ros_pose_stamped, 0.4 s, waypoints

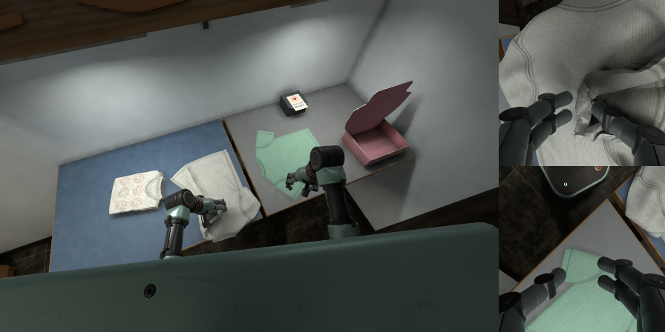R 394 -226 933, 6 11 -99, 41 90 13, 35, tips 0 -27 145, 12 26 147, -12 26 147. L 379 95 809, 12 -42 -90, -12 89 -43, 21, tips 0 19 145, 12 -19 147, -12 -18 147. Base. Camera 118 -8 1630, 49 -5 -87, -11 -99 0
right_pose: {position: {x: 0.3943, y: -0.2264, z: 0.9328}, orientation: {x: 0.211, y: 0.975, z: 0.061, w: 0.017}}
right_gripper: {position: 0.0354}
right_thumb: {thumb_x: 0.0000, thumb_y: -0.0266, thumb_z: 0.1451}
right_index: {index_x: 0.0115, index_y: 0.0258, index_z: 0.1468}
right_middle: {middle_x: -0.0115, middle_y: 0.0260, middle_z: 0.1465}
left_pose: {position: {x: 0.3792, y: 0.0955, z: 0.8093}, orientation: {x: -0.072, y: 0.972, z: -0.219, w: 0.045}}
left_gripper: {position: 0.0208}
left_thumb: {thumb_x: 0.0000, thumb_y: 0.0194, thumb_z: 0.1451}
left_index: {index_x: 0.0115, index_y: -0.0185, index_z: 0.1466}
left_middle: {middle_x: -0.0115, middle_y: -0.0184, middle_z: 0.1468}
base: {forward: 0.0000, left: 0.0000, turn_left: 0.000}

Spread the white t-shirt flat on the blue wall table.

right_pose: {position: {x: 0.3943, y: -0.2262, z: 0.9329}, orientation: {x: 0.211, y: 0.975, z: 0.061, w: 0.017}}
right_gripper: {position: 0.0355}
right_thumb: {thumb_x: 0.0000, thumb_y: -0.0267, thumb_z: 0.1451}
right_index: {index_x: 0.0115, index_y: 0.0257, index_z: 0.1468}
right_middle: {middle_x: -0.0115, middle_y: 0.0259, middle_z: 0.1466}
left_pose: {position: {x: 0.3800, y: 0.0943, z: 0.8126}, orientation: {x: -0.072, y: 0.972, z: -0.219, w: 0.045}}
left_gripper: {position: 0.0315}
left_thumb: {thumb_x: 0.0000, thumb_y: 0.0262, thumb_z: 0.1451}
left_index: {index_x: 0.0115, index_y: -0.0210, index_z: 0.1466}
left_middle: {middle_x: -0.0115, middle_y: -0.0218, middle_z: 0.1468}
